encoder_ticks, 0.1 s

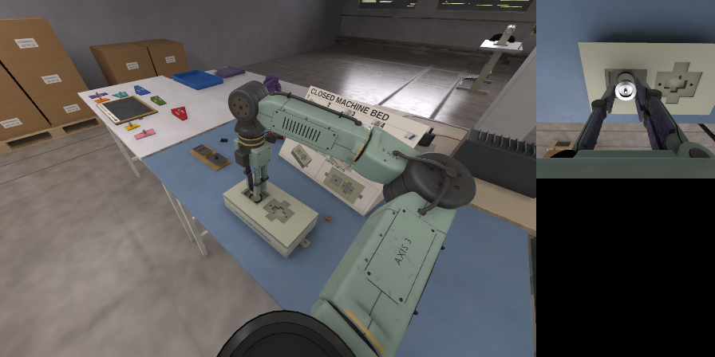R joints 39 102 -73 112 107 -101 -72, 635 143 103, 0 0 -100, -52 -86 0, 32. Torso joints 618. Base. Head 12 42. Camera 238 17 504, 72 16 -67, 21 -98 0
2487,3207,1217,3321,3270,903,1226,32,618,0,0,2048,2186,2529

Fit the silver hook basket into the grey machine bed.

2488,3200,1209,3327,3261,908,1228,23,618,0,0,2048,2186,2529
